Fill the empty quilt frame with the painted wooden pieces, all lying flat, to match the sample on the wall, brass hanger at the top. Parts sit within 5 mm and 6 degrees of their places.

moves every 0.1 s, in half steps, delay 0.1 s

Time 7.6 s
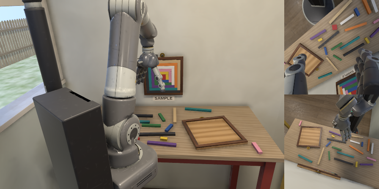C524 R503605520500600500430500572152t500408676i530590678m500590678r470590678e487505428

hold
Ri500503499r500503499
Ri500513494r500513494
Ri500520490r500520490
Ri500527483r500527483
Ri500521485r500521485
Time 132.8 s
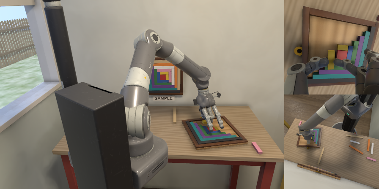C524 R587669521515598487515485402012t500480658i530605671m500515660r470605670e504546493

R512502496
hold
hold
hold
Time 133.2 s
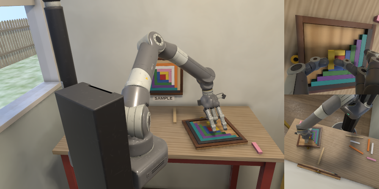C524 R591670520515598487510485402012t500480658i530605671m500515660r470605670e506547493

hold
hold
R500510500500502500500
R501520498
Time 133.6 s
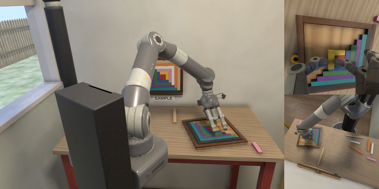C524 R591670520516598487510485402012t500480658i530605671m500515660r470605670e506547493

R501524498499502502500
R501522498
R497514493
R493504488
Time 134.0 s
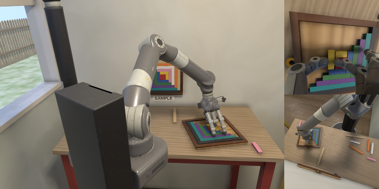C524 R591675520515598486509485402012t500480658i530605671m500515660r470605670e508550495

hold
hold
R498500499
hold
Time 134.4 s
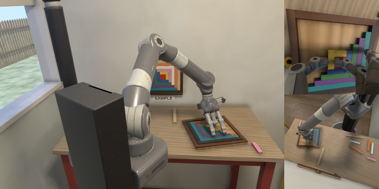C524 R590675518515598486509485402012t500480658i530605671m500515660r470605670e507550494

Rt500502499
Rt500501500m500499500
Rt500499500m500501500
Rt500498500m500503500
Rt500496500m500504500
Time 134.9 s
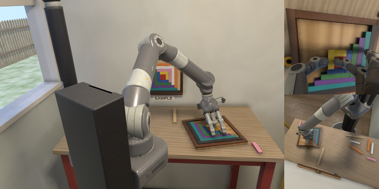C524 R590675518515598486509485402012t500480658i530605671m500515661r470605670e507550494

Rt500497500i500506497m500505500r500505497
Ri500512492r500511493
Ri500514491r500512492
R502498501i500512491r500511492
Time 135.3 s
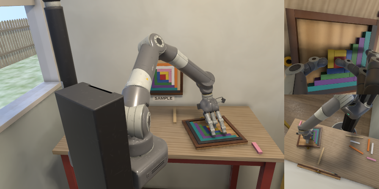C524 R590675518515598486509485402020t500477658i530611668m500520661r470610668e507550494

R502486501i500508494r500509493
R501474498i500504496
R507468490502492501500i500503498
R516470480502482501500r500502498
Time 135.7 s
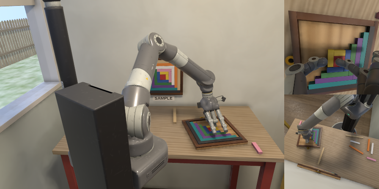C524 R590672518515598486509485402021t500476658i530623659m500521661r470623659e506548493

R534480465502466501500
R548490448502452501500t500501500
R559496434503444499500
R567498427504440501500
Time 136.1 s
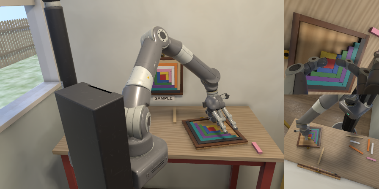C524 R597668511517598491533486407021t500476658i530624657m500521661r470624657e513540486

R568498425503442502500
R569498426502444501500
R567500427502442501500
R567500427503442502500
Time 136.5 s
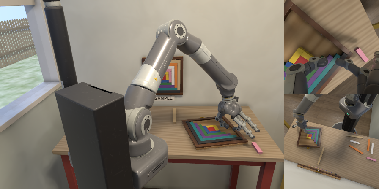C524 R612667495518598501571488430021t500477658i530624657m500521661r470625657e529534471

R568502428503444502500
R565508428503444502500
R557516437503448502500
R549524449502452501500
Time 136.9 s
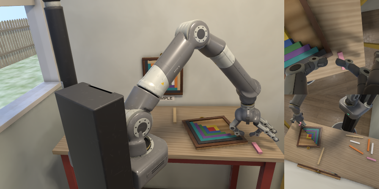C524 R626668479514599509594490468021t500477658i530624657m500521661r470625657e546534452

R535524463502464501500
R523518477502478501500
R511508488500490500500
hold
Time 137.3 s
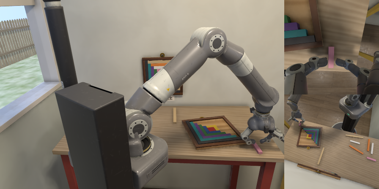C524 R634673470509599514600491495021t500477658i530624657m500521661r470625657e556539442

R498500499500500500500
hold
R500502500
R499512502
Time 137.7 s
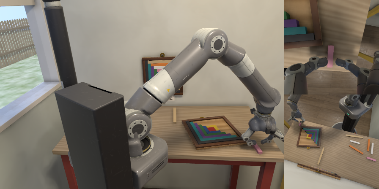C524 R634673470509599514600491496021t500477658i530624657m500521661r470625657e557539441

R498528503
R499532502
R500522500
R500510500
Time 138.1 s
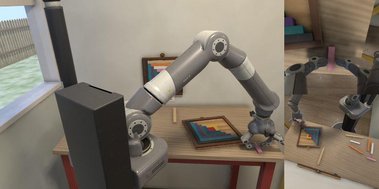C524 R634678470509599514600492496021t500477658i530624657m500521661r470625657e559542442

hold
hold
hold
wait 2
R497500501
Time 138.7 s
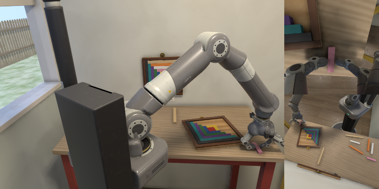C524 R634679470509599514600491496021t500477658i530624657m500521661r470625657e559543442

hold
hold
hold
Rt500505500m500494499
hold
